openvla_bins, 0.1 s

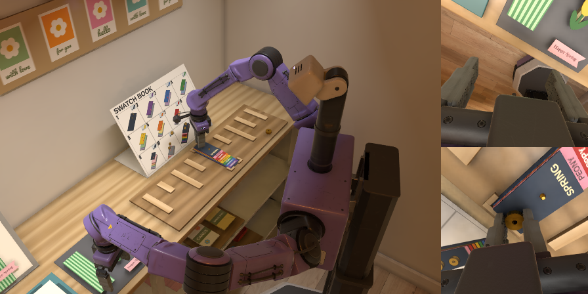R -84 -21 1732, 0 76 65, 37 60 -71, 24. L -292 348 1180, 1 76 65, 28 -62 73, 94. Camera 1150, 0 -76 -65

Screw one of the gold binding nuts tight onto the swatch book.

128 128 128 128 128 129 107 128 128 128 128 128 128 255
